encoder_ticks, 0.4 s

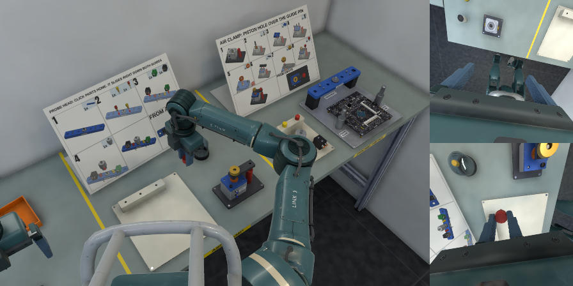R joints 92 51 -87 80 -89 95 -67, 531 -323 1008, 0 1 -100, -99 -12 0, 24. L joints 126 39 -88 108 -55 103 -107, 354 138 1202, 0 0 -100, 0 -100 0, 110. Torso joints 405. Base. Camera -74 -2 1860, 54 -37 -76, -57 -82 0
3097,2625,1060,2963,1035,3125,1287,24,3480,2495,1041,3275,1418,3225,834,110,405,0,0,2048

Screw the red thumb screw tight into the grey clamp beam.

3101,2777,1079,3021,1034,3154,765,0,3480,2494,1041,3275,1417,3225,834,110,405,0,0,2048
